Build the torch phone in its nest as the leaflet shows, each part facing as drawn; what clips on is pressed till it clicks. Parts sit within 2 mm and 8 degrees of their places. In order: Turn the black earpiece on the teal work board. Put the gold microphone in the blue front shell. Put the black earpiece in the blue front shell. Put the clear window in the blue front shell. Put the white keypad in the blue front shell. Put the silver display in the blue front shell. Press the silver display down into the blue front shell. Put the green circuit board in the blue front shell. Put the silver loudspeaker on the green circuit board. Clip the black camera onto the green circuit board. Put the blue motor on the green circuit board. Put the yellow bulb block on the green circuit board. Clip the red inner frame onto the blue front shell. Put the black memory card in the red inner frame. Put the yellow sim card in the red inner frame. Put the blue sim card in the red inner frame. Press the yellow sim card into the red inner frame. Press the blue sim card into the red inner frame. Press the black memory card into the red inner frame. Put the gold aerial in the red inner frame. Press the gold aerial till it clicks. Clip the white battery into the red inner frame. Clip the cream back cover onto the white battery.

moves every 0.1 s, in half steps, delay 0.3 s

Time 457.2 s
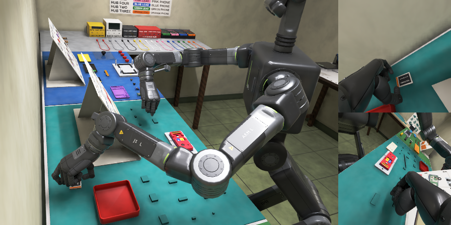C528 R497648513499600500538501408000t521544580i518547624m506544575r490540566l477538560e541598587 L449652414498600499589502545024t516481607i516426607m507457574r490460566l479461559e537607383

L501504510500510500500
L501506510500510500500
L501506510500512500500
L501506510500514502500
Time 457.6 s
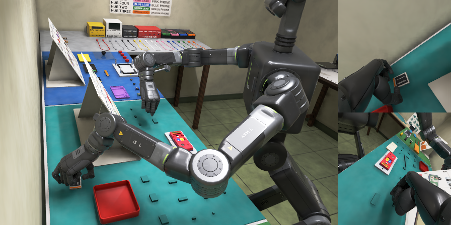C528 R497648513499600500538501408000t521544580i518547624m506544575r490540566l477538560e541598587 L449654415498600499592502538024t516481607i516426607m507457574r490460566l479461559e537608384

L501506508500514502500
L501506508500510500500
hold
L502498504500502500500
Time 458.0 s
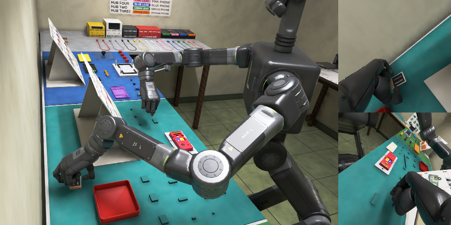C528 R497648513499600500538501408000t521544580i518547624m506544575r490540566l477538560e541598587 L449655417498600499595502530024t516481607i516426607m507457574r490460566l479461559e537608384

L502496500
hold
hold
hold
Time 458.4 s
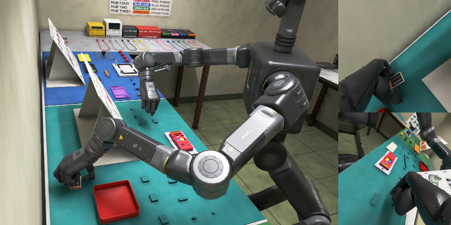C528 R497648513499600500538501408000t521544580i518547624m506544575r490540566l477538560e541598587 L448656418498600499596502527024t516481607i516426607m507457574r490460566l479461559e538609384

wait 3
L502500502
L502504502
L502506502
L502506500
hold
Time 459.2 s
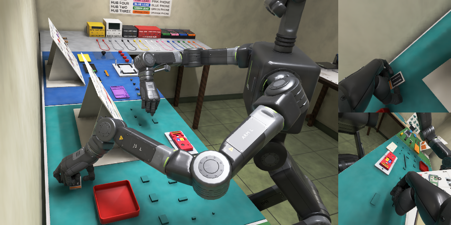C528 R497648513499600500538501408000t521544580i518547624m506544575r490540566l477538560e541598587 L448656417498600499596502527024t516481607i516426607m507457574r490460566l479461559e538609384

L502500502
L500500502
L500502502
hold
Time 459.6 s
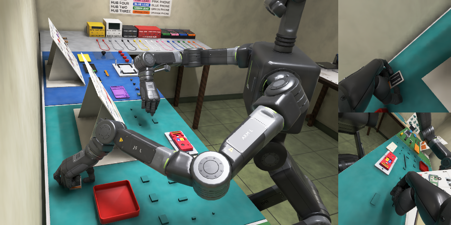C528 R497648513499600500538501408000t521544580i518547624m506544575r490540566l477538560e541598587 L449658417498600499596502527024t516481607i516426607m507457574r490460566l479461559e538609384

L502502502
L502498502
Li500499501
hold
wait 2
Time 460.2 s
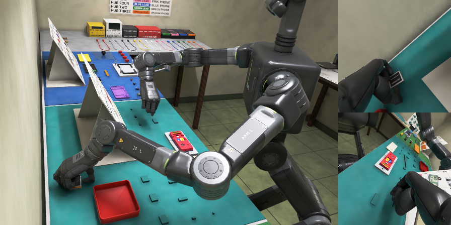C528 R497648513499600500538501408000t521544580i518547624m506544575r490540566l477538560e541598587 L448659417498600499596502527024t516481606i516426607m507457574r490460566l479461559e538609384

hold
L502498502
hold
L500498504
L500500504
Lt500496500i500504501
Li500505500
hold
L504500502i501505500
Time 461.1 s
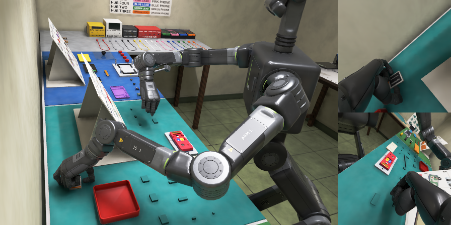C528 R497648513499600500538501408000t521544580i518547624m506544575r490540566l477538560e541598587 L448658417498600499596502527024t516481607i517426607m507457574r490460566l479461559e538609384

Lt501497500i501505500
Li500502501
Lt500500499i500501499
Lt499498498i500503498m500500497r500500497l500500498
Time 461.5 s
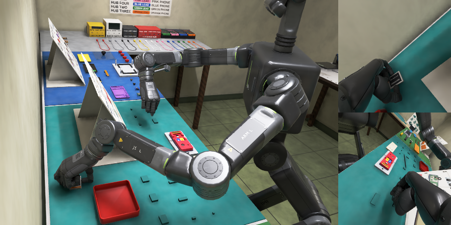C528 R497648513499600500538501408000t521544580i518547624m506544575r490540566l477538560e541598587 L448659418498600499596502527019t516477607i517430607m507457574r490460566l479461559e538610384

Lt500497498i501504498l501500497
Lt500496499i500505499m500500497r500500497
Lm500500497r500500497l501499497
Li501505499m500500497r500500497
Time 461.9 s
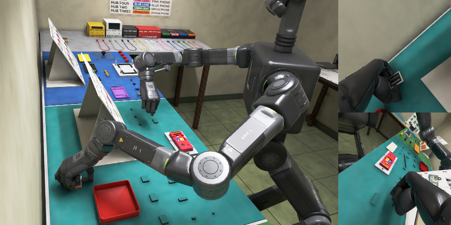C528 R497648513499600500538501408000t521544580i518547624m506544575r490540566l477538560e541598587 L448659418498600499596502527018t517477606i517431607m507456574r490460566l479461559e538610384

Lm500500497l500500498
Lm500500497r500500497l500500498
hold
Lm500500497r500499497l500499498
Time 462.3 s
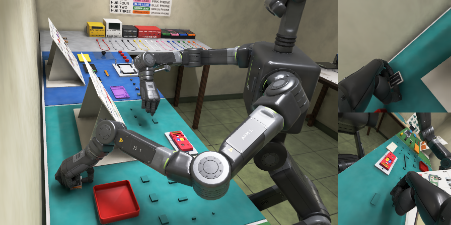C528 R497648513499600500538501408000t521544580i518547624m506544575r490540566l477538560e541598587 L448659418498600499596502527017t517476606i517431607m507456570r490460562l479460556e538610384

L500500502
Lm500500497l500499498
L502498502
Lm500499498r500499499l500499499
L502496500
L502494500
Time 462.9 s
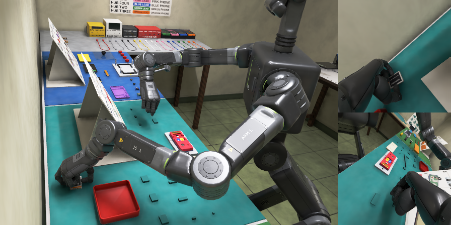C528 R497647513499600500538501408000t521544580i518547624m506544575r490540566l477538560e541598587 L448659418498600499596502527017t517476606i517431607m507456564r490459557l479459552e538610384

L500490500r499499499
L500488502
L502486502
hold
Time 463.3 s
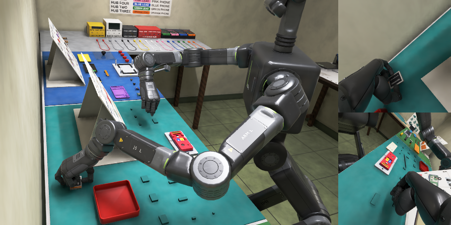C528 R497648513499600500538501408000t521544580i518547624m506544575r490540566l477538560e541598587 L448658417498600499596502527017t517476606i517431607m507455563r490458557l479458551e538609384

hold
hold
L502488498500492500500
L503480494500484500500
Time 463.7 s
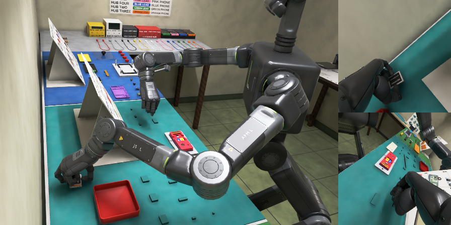C528 R497647513499600500538501408000t521544580i518547624m506544575r490540566l477538560e541598587 L448657417498600499596502527017t517476606i517431607m507455563r490458556l478458551e538609384

L503476490500480500500
L505478487500480500500
L506480485500482500500
L508482483500484500500
L508482481500488500500
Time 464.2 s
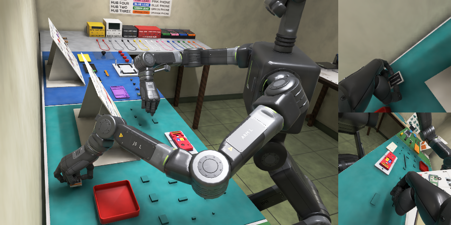C528 R497648513499600500538501408000t521544580i518547624m506544575r490540566l477538560e541598587 L448654416498600499594502535017t517476606i517431607m507455563r490458556l478458551e537608384

L510482479500492500500
L512484478500498500500
L514486478498504500500
L514486480498506500500
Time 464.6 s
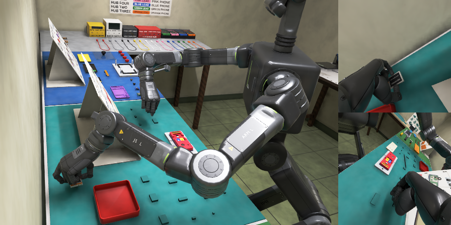C528 R497648513499600500538501408000t521544580i518547624m506544575r490540566l477538560e541598587 L449651413498600499589502545017t517476606i517431607m507455563r490458556l478458551e537608384

L518484480500508500500
L532484484502518500500
L549480488500530500500
L557478489500538500500
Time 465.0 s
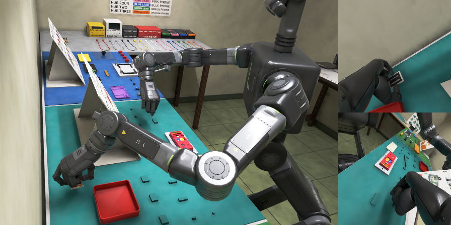C528 R497648513499600500538501408000t521544580i518547624m506544575r490540566l477538560e541598587 L451649409498600499589502545017t517476606i517431607m507455563r490458556l478458551e540606380

L560480493500540500500
L559486503500538500500
L558492515500538500500
L555494522502538500500
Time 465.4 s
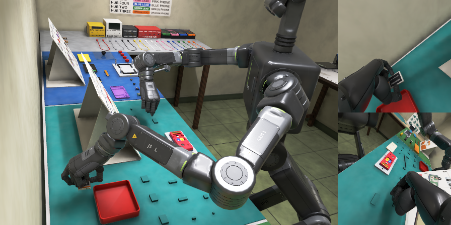C528 R497648513499600500538501408000t521544580i518547624m506544575r490540566l477538560e541598587 L458646405498600499595502531017t517476606i517431607m507455563r490458556l478458551e548602371

L555496524502540498500
L553496524500538498500
L553496526500538500500
L555494526500538500500
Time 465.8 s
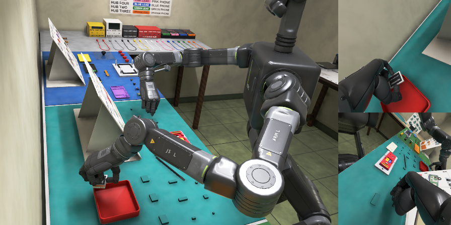C528 R497648513499600500538501408000t521544580i518547624m506544575r490540566l477538560e541598587 L470644405498600500600502505017t517476606i517431607m507455563r490458556l478458551e558597363

L555494524502538500500
L553494524502538500500
L553496524500540500500
L551494526500540500500
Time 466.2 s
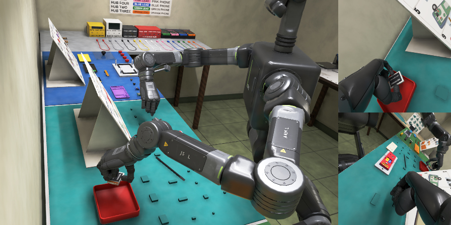C528 R497648513499600500538501408000t521544580i518547624m506544575r490540566l477538560e541598587 L480643409498600500598502478017t517476606i517431607m507455563r490458556l478458551e566591358

L550494528500538498500
L546496531500538498500
L540498534500538500500
L537498538502538500500
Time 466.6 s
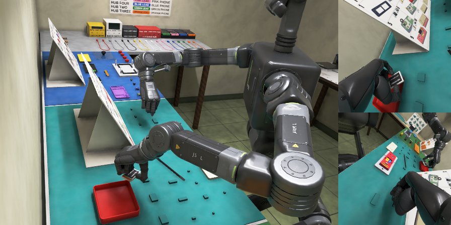C528 R497648513499600500538501408000t521544580i518547624m506544575r490540566l477538560e541598587 L491643413498600501586502450017t517476606i517431607m507455563r490458556l478458551e571585355

L537498538502538500500
L537498538500538500500
L537498538500538500500
L537498538500538500500
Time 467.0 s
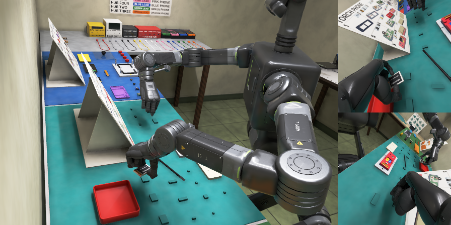C528 R497648513499600500538501408000t521544580i518547624m506544575r490540566l477538560e541598587 L499643418498600501570502429017t517476606i517431607m507455563r490458556l478458551e573583355

L537498538500540500500
L537496538500540498500
L537496538500538498500e483514508
L533496540500538500500e479516509
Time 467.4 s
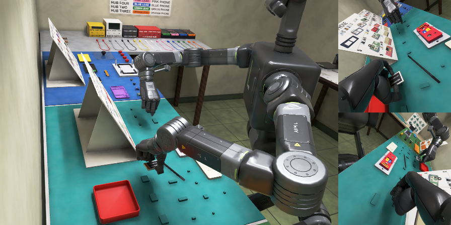C528 R497648513499600500538501408000t521544580i518547624m506544575r490540566l477538560e541598587 L505643424499600502552502415017t517476606i517431607m507455563r490458556l478458551e571585355

L529498543500538500500
L524500548500538500500
L520500548500538500500
L518500550500538500500
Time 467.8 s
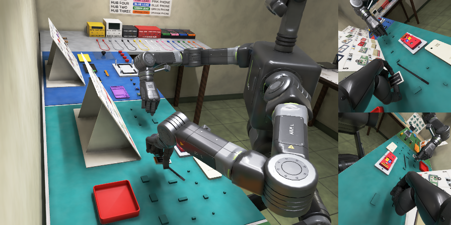C528 R497647513499600500538501408000t521544580i518547624m506544575r490540566l477538560e541597587 L511642432499600502524502403017t517476606i517431607m507455563r490458556l478458551e568588357

L518500550500538498500
L518500550500538498500
L518500550500538500500
L518500550500538500500
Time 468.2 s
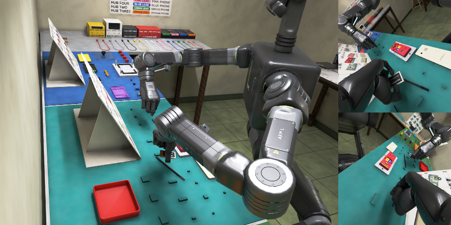C528 R497647513499600501538501408000t521544580i518547624m506544575r490540566l477538560e541598587 L515643441500600502497502400017t517476606i517431607m507455563r490458556l478458551e560595361

L518498548500538500500
L518498550500538500500
L518500550500538500500
L518500550500536500500
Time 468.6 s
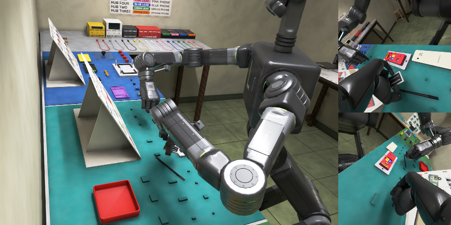C528 R497648513499600501538501408000t521544580i518547624m506544575r490540566l477538560e541598587 L517643451501600502470502404017t517476606i517431607m507455563r490458556l478458551e551603369

L520500550500538500500
L516504552500538502500
L514508553500538500500
L510510551500538500500
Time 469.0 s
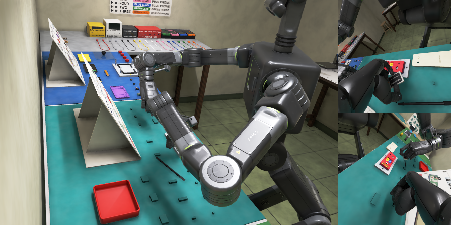C528 R497648513499600501538501408000t521544580i518547624m506544575r490540566l477538560e541598587 L519644460502600502449502414017t517476606i517431607m507455563r490458556l478458551e542608380

L510510549500538500500
L510510551500538500500
L510510551500538500500
L510510551500538502500
